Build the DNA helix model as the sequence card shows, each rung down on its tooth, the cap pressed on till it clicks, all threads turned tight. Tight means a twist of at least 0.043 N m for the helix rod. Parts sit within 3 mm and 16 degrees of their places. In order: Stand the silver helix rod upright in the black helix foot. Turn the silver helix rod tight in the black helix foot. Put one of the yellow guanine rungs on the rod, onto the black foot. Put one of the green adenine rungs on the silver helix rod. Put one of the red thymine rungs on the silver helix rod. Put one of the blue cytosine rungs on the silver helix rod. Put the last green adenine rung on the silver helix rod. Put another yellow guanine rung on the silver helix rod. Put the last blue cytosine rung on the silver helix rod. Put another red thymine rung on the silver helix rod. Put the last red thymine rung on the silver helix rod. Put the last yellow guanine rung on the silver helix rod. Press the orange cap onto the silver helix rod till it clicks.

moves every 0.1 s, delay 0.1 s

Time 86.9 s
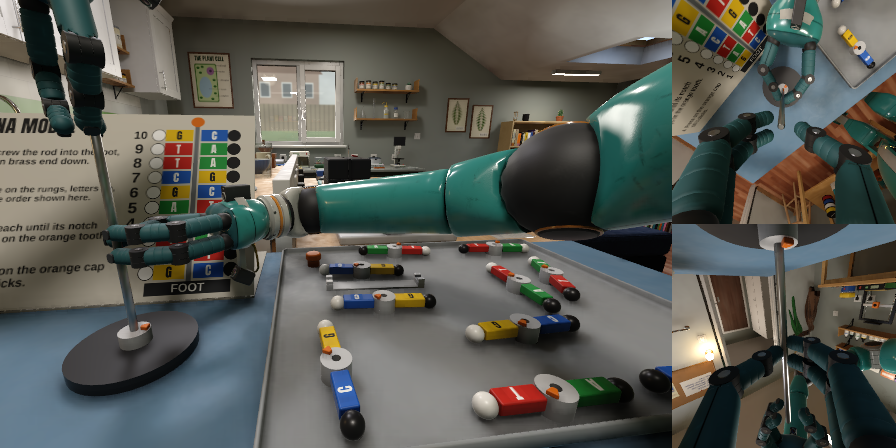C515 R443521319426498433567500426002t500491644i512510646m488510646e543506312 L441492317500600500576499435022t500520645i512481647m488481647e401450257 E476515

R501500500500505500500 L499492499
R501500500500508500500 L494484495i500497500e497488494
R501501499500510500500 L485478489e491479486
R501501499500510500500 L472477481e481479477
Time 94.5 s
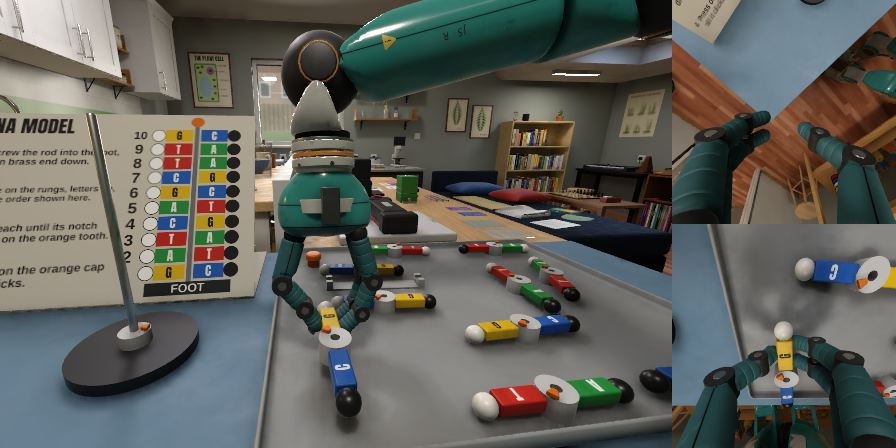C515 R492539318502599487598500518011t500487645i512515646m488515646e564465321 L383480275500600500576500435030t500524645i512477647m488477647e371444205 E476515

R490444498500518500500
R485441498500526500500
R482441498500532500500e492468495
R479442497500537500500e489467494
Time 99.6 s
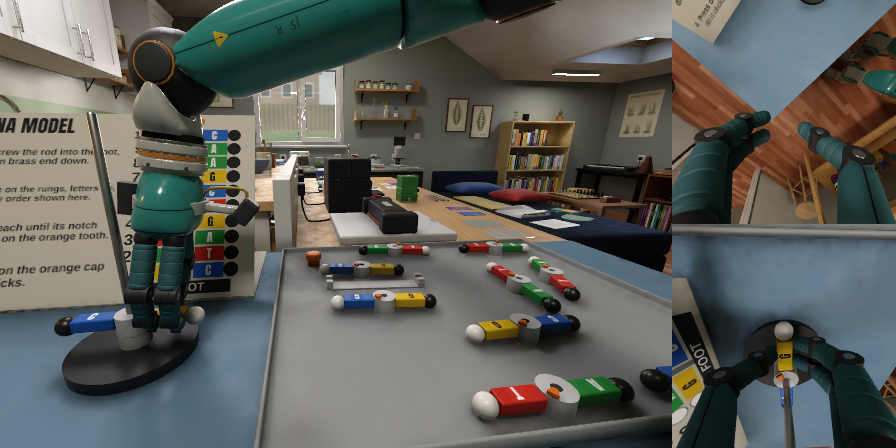C515 R451541320486599493519496402011t500487645i512515646m488515646e531463318 L383480275500600500576500435030t500524645i512477647m488477647e371444206 E476515

R500499500t500498500i500501500m500501500
R500498500t500497500i500503500m500503500
Rt500497499i500504499m500504499
R501497501t500493500i500507500m500507500
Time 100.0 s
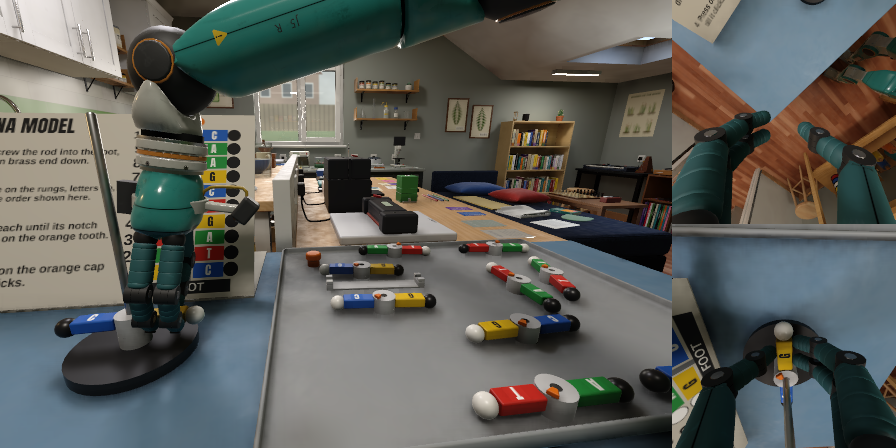C515 R451541320487599493519496402016t500483645i512517647m488517647e531462318 L383480275500600500576500435030t500524645i512477647m488477647e371444206 E476515

R505495501i500505500m500505500
R512491503500499500500
R525486506500497500500t500497500
R538482510500494500500m500501500
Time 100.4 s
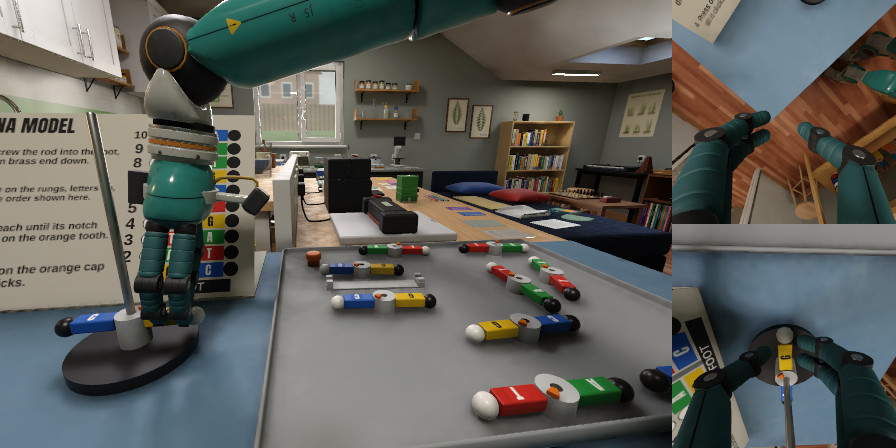C515 R454538321487599493521496402028t500477645i512522647m488522647e534461319 L383480275500600500576500435030t500524645i512477647m488477647e371444206 E476515

R550482515500491500500t500499500
R559484519500488500500
R563486521500486499500
R564488522500484499500
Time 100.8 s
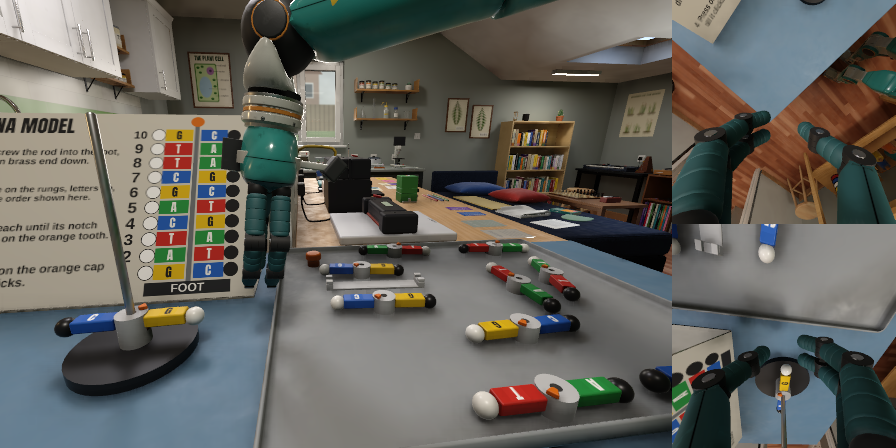C515 R477530328487599492535497406030t500476645i512523647m488523647e554456321 L383480275500600500576500435030t500524645i512477647m488477647e371444205 E476515

R564491522500483499500e552492490
R565493523500483500500
R564494523500483500500
R565495523501482499500
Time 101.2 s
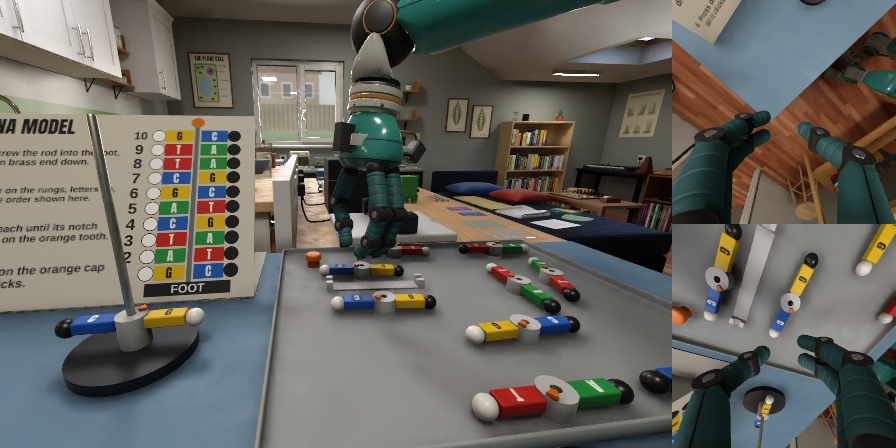C515 R505527338489599490557498418030t500476645i512523647m488523647e577453317 L383480275500600500576500435030t500524645i512477647m488477647e371444205 E476515

R564495524501482499500
R564496524500482500500
R564497523500482500500
R565498523501481500500e523497485
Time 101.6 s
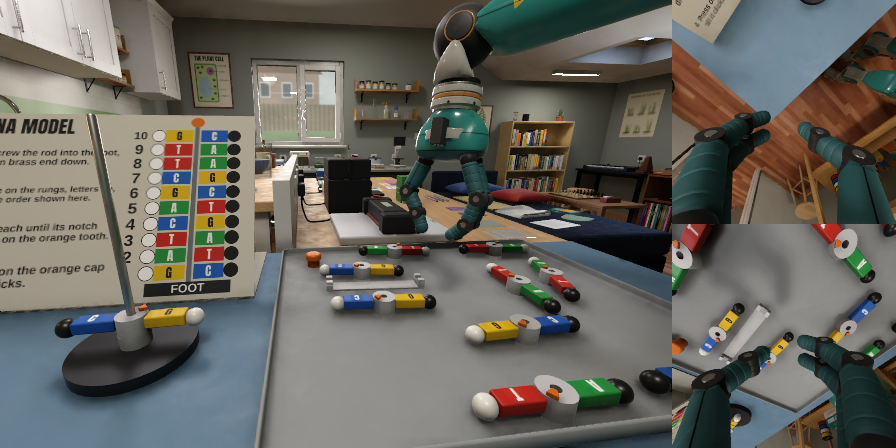C515 R533525349492599488576499435030t500476645i512523647m488523647e594453310 L383480275500600500576500435030t500524645i512477647m488477647e371444205 E476515

R565501524501481500500
R564503524500482500500
R564507523500482499500
R561511523501482499500
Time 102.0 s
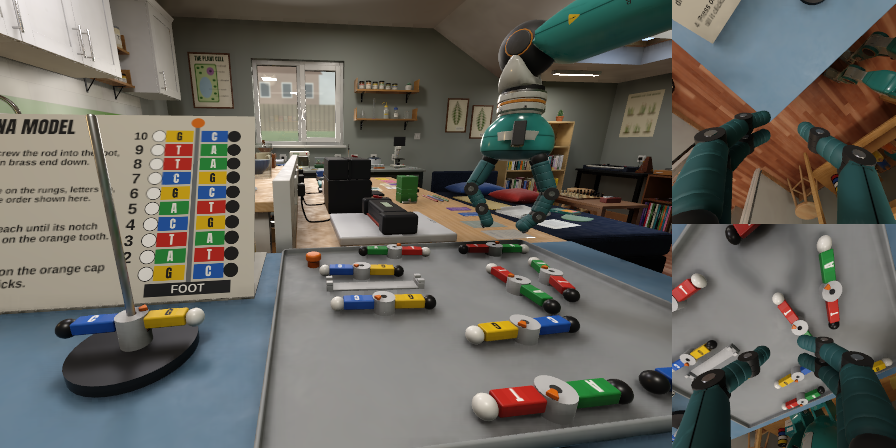C515 R560526359494599487591500458030t500476645i512523647m488523647e603454305 L383480275500600500576500435030t500524645i512477647m488477647e371444205 E476515

R553517519501484500500
R540522514500488500500
R524521509500493499500
R509516504501497499500
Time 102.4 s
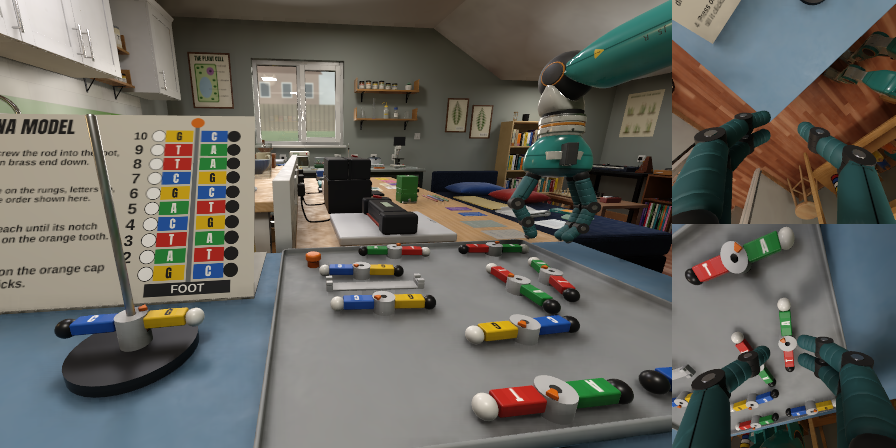C515 R581533367497599486597500477030t500476645i512523647m488523647e604458304 L383480275500600500576500435030t500524645i512477647m488477647e371444205 E476515

R502509501
hold
hold
hold
R499504503500499500500t500502500i500498500m500497500
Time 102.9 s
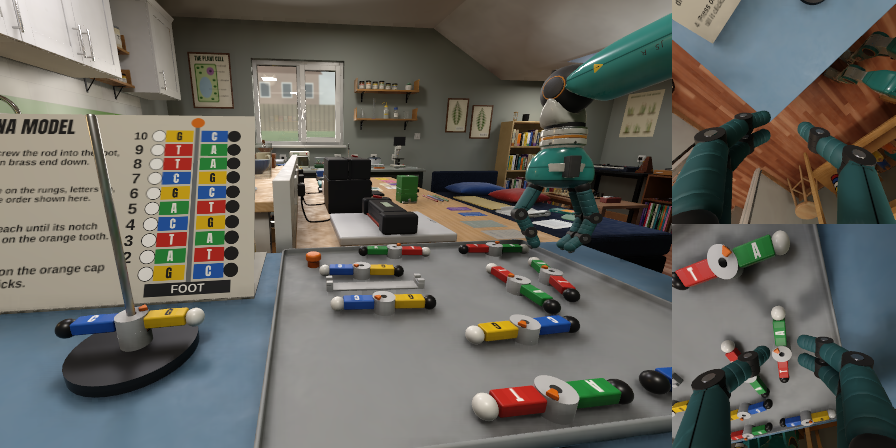C515 R582537367497599487598500479030t500476645i512523647m488523647e604460305 L383480275500600500576500435030t500524645i512477647m488477647e371444205 E476515

R498509504t500504499i500497499m500497499
R498518504t500502500i500498500m500498500
R498523504t500504499i500497499m500497499e492508507
R499521502t500499500i500501500m500501500
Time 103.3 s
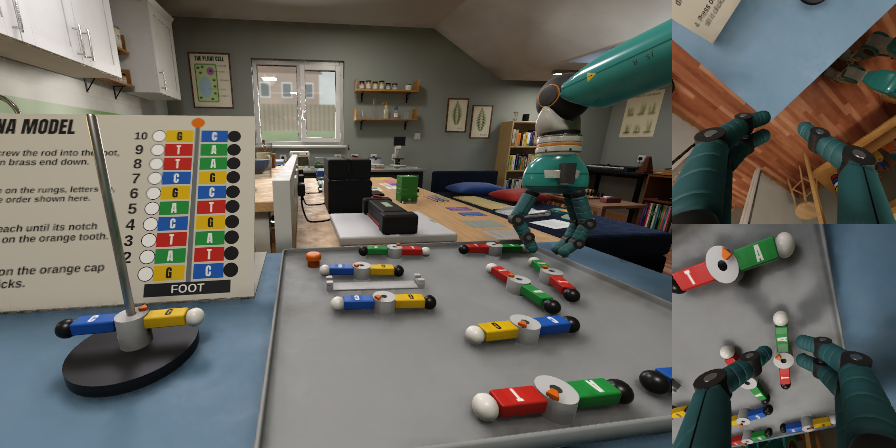C515 R582541369497599487598500480025t500479645i512521646m488521646e602462306 L383480275500600500576500435030t500524645i512477647m488477647e371444205 E476515

R499513501500499500500t500503499i500497499m500497499
R500506500t500499501i500501501m500501501
hold
hold
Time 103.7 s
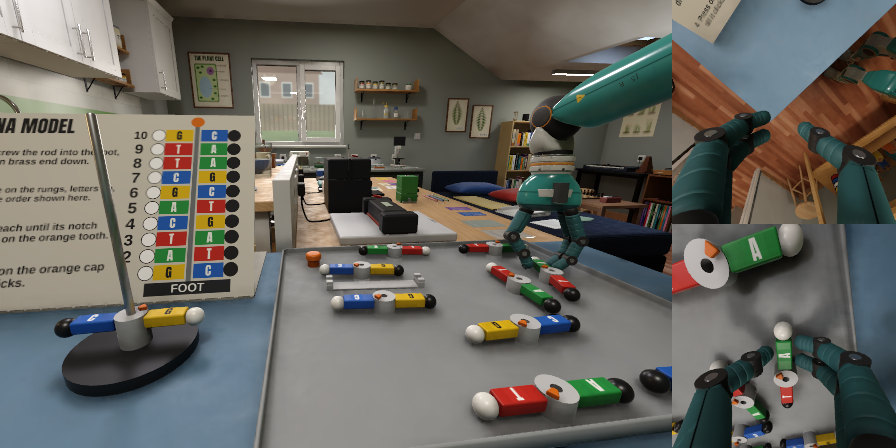C515 R581547369498599486598500481022t500480644i512519646m488519646e600464308 L383480275500600500576500435030t500524645i512477647m488477647e371444205 E476515

hold
Rt500504500i500495500m500495500
Rt500505500i500494500
Rt500505500m500494500
Rt500505500i500494500m500494500
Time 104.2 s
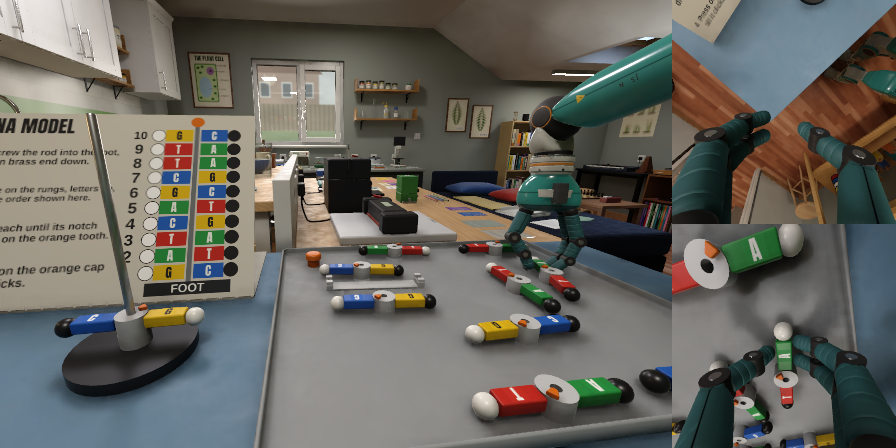C515 R581547369498599486598500480017t500482646i512517647m488517647e600464308 L383480275500600500576500435030t500524645i512477647m488477647e371444205 E476515

Rt500505500i500494500m500494500
Rt500504498i500496498m500496498
Rt500514493i500490495m500490495
Rt500523488i500483492m500483492
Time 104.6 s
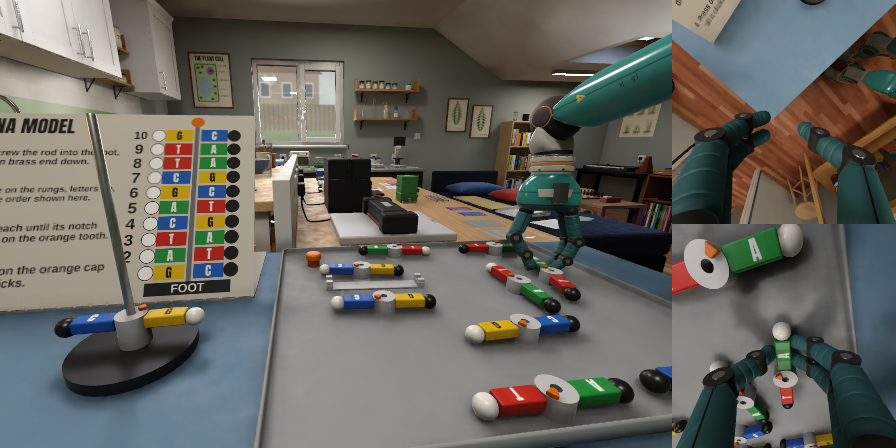C515 R581547369498599486598500480013t500484646i512514647m488514647e600464308 L383480275500600500576500435030t500524645i512477647m488477647e371444205 E476515

R500499500t500525487i500481491m500481491
R500493500
R498485499500501500500
R492472497500502500500t500523488
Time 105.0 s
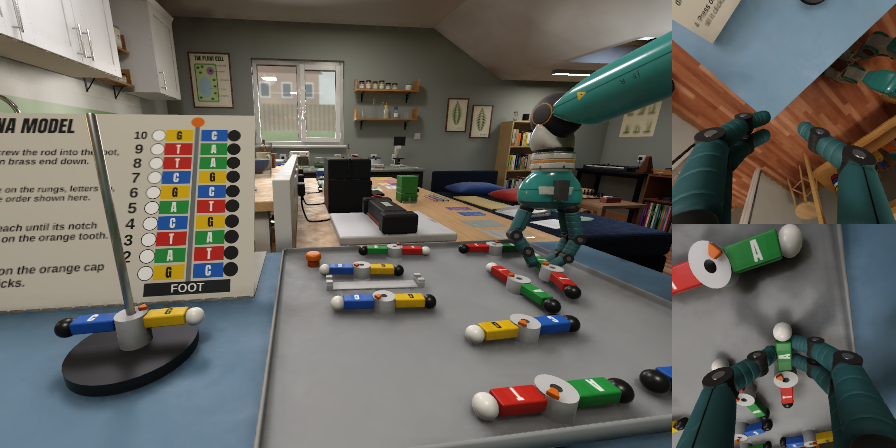C515 R581545369498599486598500480011t500486645i512514646m488514646e600464308 L383480275500600500576500435030t500524645i512477647m488477647e371444205 E476515

R484460494500503500500
R471453490500504501500
R459451486500506501500
R452455484499508500500
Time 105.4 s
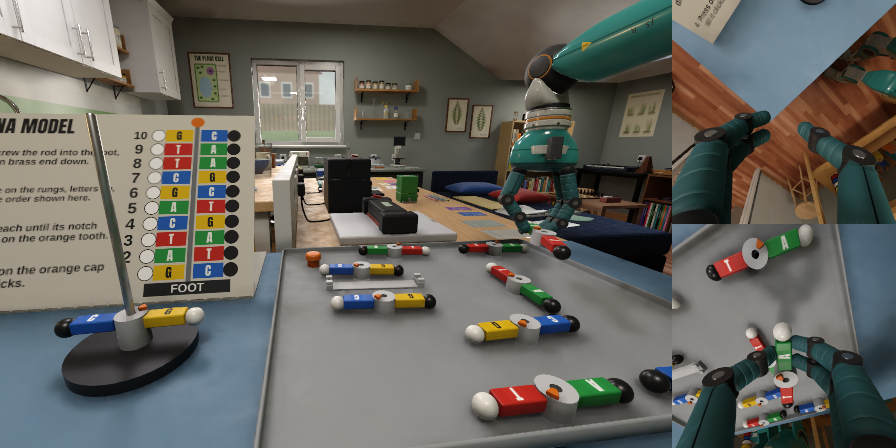C515 R572527366496599487597500475011t500486645i512514646m488514646e603457305 L383480275500600500576500435030t500524645i512477647m488477647e371444205 E476515

R446460482499509500500
R443465481499509500500e487484505
R441468480500509501500
R439471479500510501500
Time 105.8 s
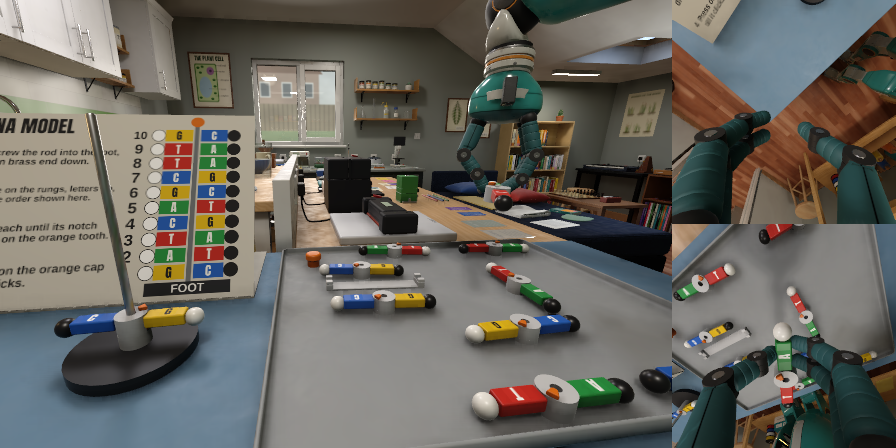C515 R549510357495599488593500463011t500486645i512514646m488514646e600450306 L383480275500600500576500435030t500524645i512477647m488477647e371444206 E476515

R438474479499510501500
R438476479499510500500
R437477479499510500500
R437477478500509501500e463487512
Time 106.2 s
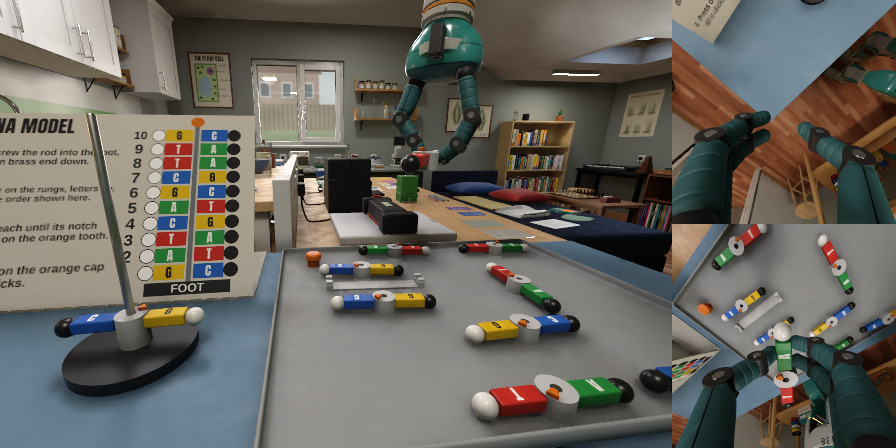C515 R522499348493599488586500450011t500486645i512514646m488514646e589446311 L383480275500600500576500435030t500524645i512477647m488477647e371444206 E476515

R437478478500509501500e460486510
R437479478500509501500e455486509
R436481479500509501500
R436484479500508500500
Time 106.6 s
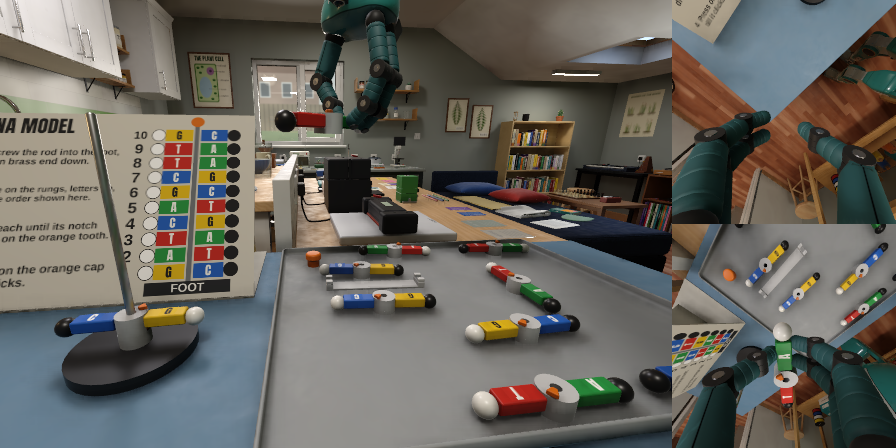C515 R495490338491599489579500439011t500486645i512514646m488514646e572440315 L383480275500600500576500435030t500524645i512477647m488477647e371444206 E476515

R437484478500507501500
R443490480500506501500
R453495484500504500500
R466498489500502500500
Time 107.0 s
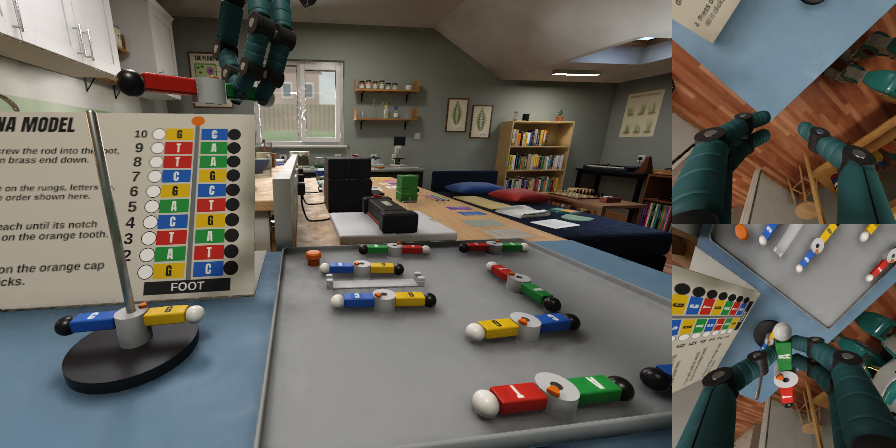C515 R470484329491599490573500431011t500486645i512514646m488514646e550436316 L383479275500600500576500435030t500524645i512477647m488477647e371444206 E476515

R479500493
R491501497
hold
R501500501500500501500
